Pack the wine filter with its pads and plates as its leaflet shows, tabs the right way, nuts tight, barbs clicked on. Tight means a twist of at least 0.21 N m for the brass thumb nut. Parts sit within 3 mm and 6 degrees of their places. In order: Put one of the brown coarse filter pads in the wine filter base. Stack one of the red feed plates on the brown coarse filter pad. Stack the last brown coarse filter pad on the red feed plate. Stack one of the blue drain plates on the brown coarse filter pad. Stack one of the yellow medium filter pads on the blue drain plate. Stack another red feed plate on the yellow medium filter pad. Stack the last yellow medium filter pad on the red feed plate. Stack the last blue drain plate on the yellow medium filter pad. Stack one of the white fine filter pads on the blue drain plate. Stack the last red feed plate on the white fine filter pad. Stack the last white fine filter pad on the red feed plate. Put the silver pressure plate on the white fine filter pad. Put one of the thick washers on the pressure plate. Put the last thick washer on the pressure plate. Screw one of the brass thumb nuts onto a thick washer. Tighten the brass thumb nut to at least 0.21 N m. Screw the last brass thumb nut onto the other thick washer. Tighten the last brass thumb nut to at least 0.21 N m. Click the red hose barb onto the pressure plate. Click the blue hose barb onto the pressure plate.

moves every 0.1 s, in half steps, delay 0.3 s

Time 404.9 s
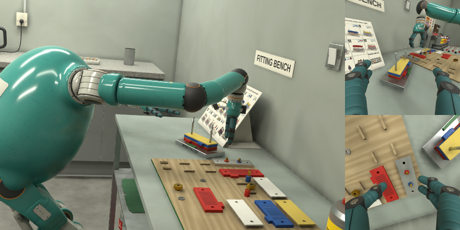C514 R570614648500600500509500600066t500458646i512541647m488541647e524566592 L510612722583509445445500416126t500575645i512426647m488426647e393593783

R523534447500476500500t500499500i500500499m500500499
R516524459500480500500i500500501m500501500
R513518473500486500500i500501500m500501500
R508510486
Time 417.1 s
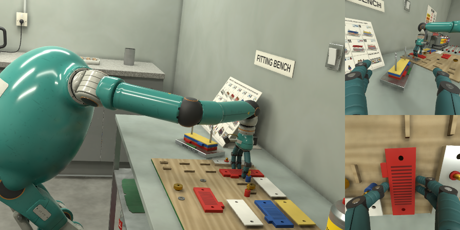C514 R580638630500600500479500598055t500463646i512536647m488536647e521576583 L510612722583509445445500416126t500575645i512426647m488426647e393594783

Rt500506499i500497499m500497499
Rt500507499i500497499
Rt500507499i500496499m500496499
Ri500495499
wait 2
R500498500
R500496500
R500492500
R500490500
R500488500
R500488500
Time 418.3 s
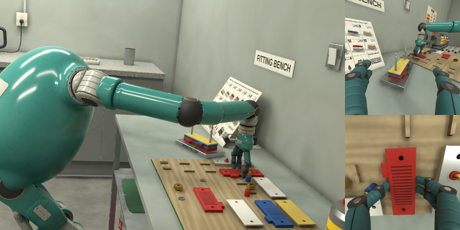C514 R580637630500600500479500598052t500465646i512534646m488534646e521576583 L510612722583509445445500416126t500575645i512426647m488426647e393594783

R500492500
hold
hold
hold
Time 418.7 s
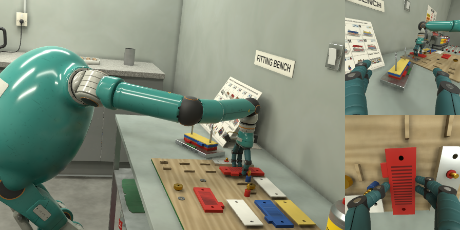C514 R580635630500600500479500598052t500465646i512534646m488534646e521575583 L510612722583509445445500416126t500575645i512426647m488426647e393594783

hold
R500496500
R500492500
R498486499
R498482499
R498480499
R499480502
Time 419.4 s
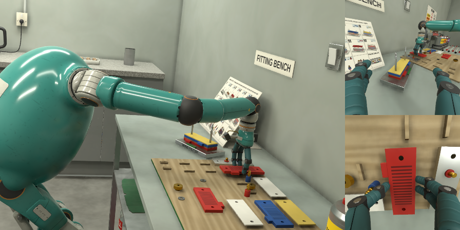C514 R580634630500600500479500598052t500465646i512534646m488534646e521575583 L510612722583509445445500416126t500575645i512426647m488426647e393594783

R500480500
R500480500
R500482500
R500482500
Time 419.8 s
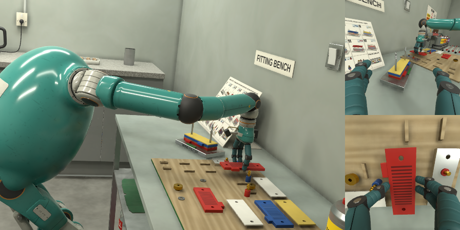C514 R579630630500600500479500598052t500465646i512534646m488534646e521573582 L510612722583509445445500416126t500575645i512426647m488426647e393594783

R501480498
R501480498
R500482500
R500482500
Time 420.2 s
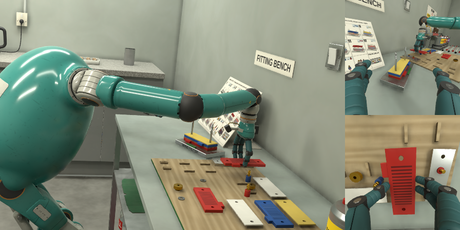C514 R579626630500600500479500598052t500465646i512534646m488534646e521572582 L510612722583509445445500416126t500575645i512426647m488426647e393594783

R500486500
R502490501
hold
R499498502
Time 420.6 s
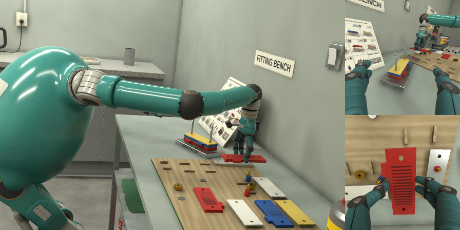C514 R579622629500600500479500598052t500465646i512534646m488534646e521570583 L510612722583509445445500416126t500575645i512426647m488426647e393594783

hold
hold
hold
R499498502500502500500
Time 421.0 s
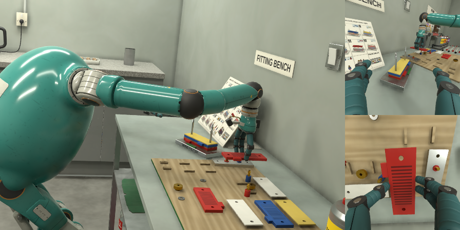C514 R580621630500600500479500598052t500465646i512534646m488534646e522570583 L510612722583509445445500416126t500575645i512426647m488426647e393594783

R498496506500504500500
R496494509500504500500
R494492510500506500500
R492490514500508500500
R491488518500510500500
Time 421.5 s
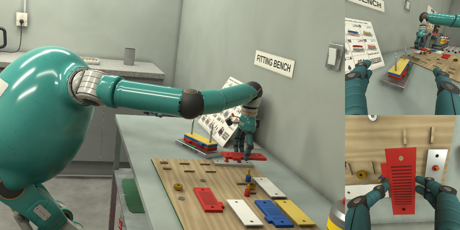C514 R579621630500600500481500598052t500465646i512534646m488534646e522569583 L510612722583509445445500416126t500575645i512426647m488426647e393594783

R489486524500512500500
R488484525500514500500
R487482529500516500500
R486482531500518500500
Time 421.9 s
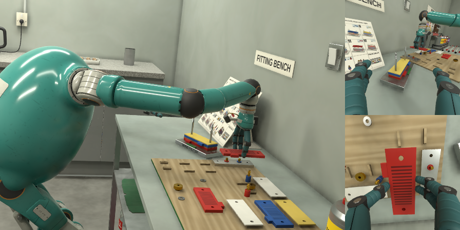C514 R578619633500600500486500599052t500465646i512534646m488534646e522569584 L510612722583509445445500416126t500575645i512426647m488426647e393594783

R484480535502520501500
R484478535502520501500
R482478536500520500500
R484480537500518500500e505488521
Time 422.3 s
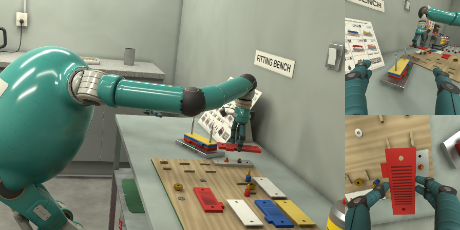C514 R575615639500600500498500600052t500465646i512534646m488534646e523568587 L510612722583509445445500416126t500575645i512426647m488426647e393594783

R484478537500518500500
R484478537499520502500
R484478537499520502500
R484478537500520500500
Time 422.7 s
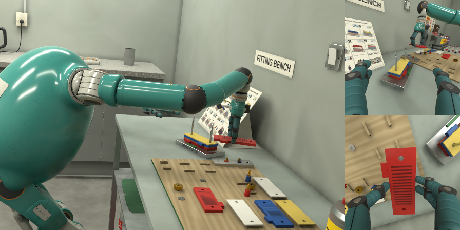C514 R571610647500600501513499599052t500465646i512534646m488534646e524567591 L510612722583509445445500416126t500575645i512426647m488426647e393594783

R482480536500520500500
R482482536500518500500
R483486538500518500500
R483490538500518500500
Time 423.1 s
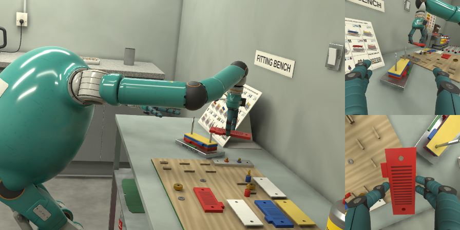C514 R568606655500600500528500596052t500465646i512534646m488534646e524565597 L510612722583509445445500416126t500575645i512426647m488426647e393594783

R481492538500516500500
R481496538500514500500
R480498540500514500500e500488523
R482498542500516500500
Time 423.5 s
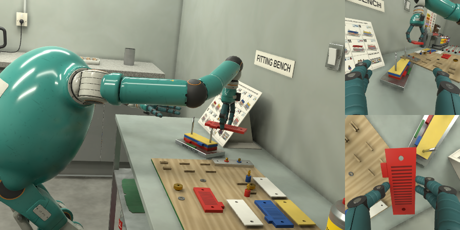C514 R564603662500600500539500592052t500465646i512534646m488534646e525564603 L510612722583509445445500416126t500575645i512426647m488426647e393594783

R480496541500516500500e498486527
R480498540500516500500
R480500540501516498500
R480502540500516500500
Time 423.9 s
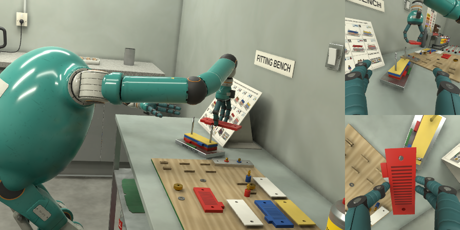C514 R560602672500600500551500586052t500465646i512534646m488534646e525563609 L510612722583509445445500416126t500575645i512426647m488426647e393594783

R480498540500514500500
R482496540500516500500
R482496540500516500500
R482498542500514500500
